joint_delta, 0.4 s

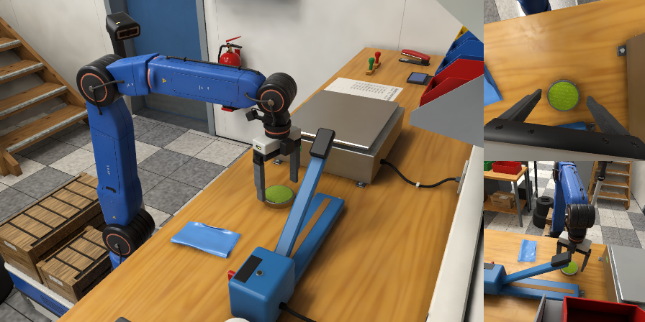R joints -12 1 94 0 85 31, 807 45 901, 1 0 -100, 32 95 0, 114. Camera 1227 -770 1559, -47 71 -53, 85 52 -5

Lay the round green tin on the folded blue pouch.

R499500525500475501500
